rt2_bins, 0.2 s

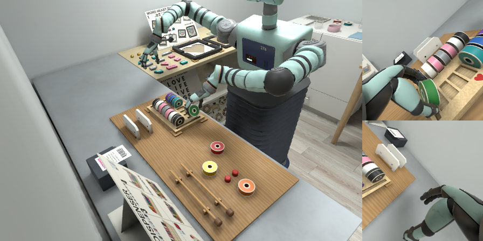R 492 -383 182, 0 0 -100, 100 0 0, 68, tips 13 -1 105, 20 80 105, 6 79 105. L 491 -36 74, 12 -15 -98, -98 12 -13, 50, tips 13 -7 105, 20 -70 105, 5 -70 106. Base. Camera 1026 654 704, -44 -65 -62, -80 59 -6

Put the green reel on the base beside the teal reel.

0 128 128 128 128 128 128 41 128 128 128 128 128 128 128 128 128 128 113 130 98 129 129 143 128 128 128 128 128 128 128 128 128 128 128 128
